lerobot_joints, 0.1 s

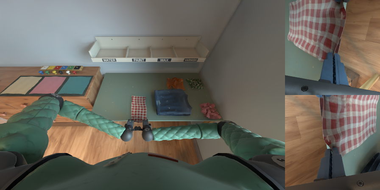R joints 33 36 -97 118 -20 -79 3, 479 -18 774, 73 10 -67, 66 9 74, 2. L joints 56 37 -125 121 -16 -81 25, 481 92 774, 74 -10 -66, -66 9 -75, 2. Torso joints 869. Base. Head 0 52. Camera 136 1 1621, 61 0 -79, 0 -100 0
{"right_j1.pos": 32.8, "right_j2.pos": 35.6, "right_j3.pos": -97.2, "right_j4.pos": 118.4, "right_j5.pos": -20.2, "right_j6.pos": -79.1, "right_j7.pos": 2.7, "right_grip.pos": 2, "left_j1.pos": 56.2, "left_j2.pos": 36.5, "left_j3.pos": -125.3, "left_j4.pos": 121.0, "left_j5.pos": -16.3, "left_j6.pos": -80.9, "left_j7.pos": 24.6, "left_grip.pos": 2, "t1.pos": 869.2, "forward.pos": 0.0, "left.pos": 0.0, "turn_left.pos": 0.0, "pan.pos": 0.0, "tilt.pos": 51.9}

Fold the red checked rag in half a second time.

{"right_j1.pos": 32.9, "right_j2.pos": 35.6, "right_j3.pos": -97.0, "right_j4.pos": 118.5, "right_j5.pos": -19.8, "right_j6.pos": -79.1, "right_j7.pos": 2.5, "right_grip.pos": 2, "left_j1.pos": 56.4, "left_j2.pos": 36.7, "left_j3.pos": -125.2, "left_j4.pos": 121.3, "left_j5.pos": -15.6, "left_j6.pos": -80.6, "left_j7.pos": 24.4, "left_grip.pos": 2, "t1.pos": 869.4, "forward.pos": 0.0, "left.pos": 0.0, "turn_left.pos": 0.0, "pan.pos": 0.0, "tilt.pos": 51.9}
